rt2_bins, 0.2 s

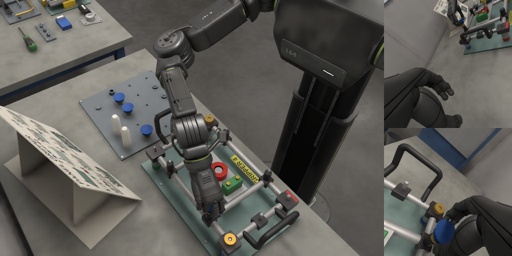R 543 44 150, 0 1 -100, 36 93 1, 34, tips 13 15 105, 20 62 105, 5 62 106, -8 34 55, -18 33 50. L 435 508 234, 0 0 -100, -64 77 0, 32, tips 12 -17 104, 20 -61 106, 5 -62 105, -8 -34 55, -18 -33 50. Base. Camera 891 315 943, -47 -46 -76, -71 70 1

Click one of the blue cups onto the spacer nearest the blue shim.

0 128 128 128 128 128 128 199 128 131 127 128 127 128 128 127 127 128 128 127 128 128 126 128 128 128 128 128 128 153 128 128 128 128 128 128 128 128 128 128 128 128 128 128 128 128 128 128
